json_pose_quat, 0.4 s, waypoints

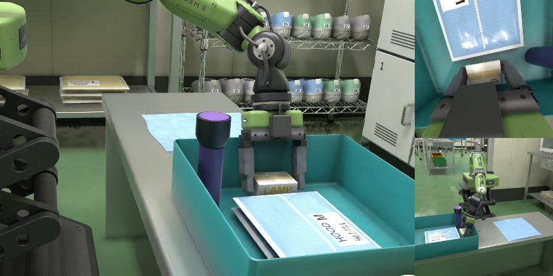R 537 -236 34, 0 -34 -94, -100 0 0, 82. Camera 175 -1013 400, 28 90 -33, 96 -27 7
{"arm": {"position": [0.537, -0.236, 0.034], "rotation": [0.124, 0.696, -0.697, 0.123], "gripper": 0.082}}

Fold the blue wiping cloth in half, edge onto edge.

{"arm": {"position": [0.537, -0.234, 0.105], "rotation": [0.123, 0.696, -0.697, 0.123]}}
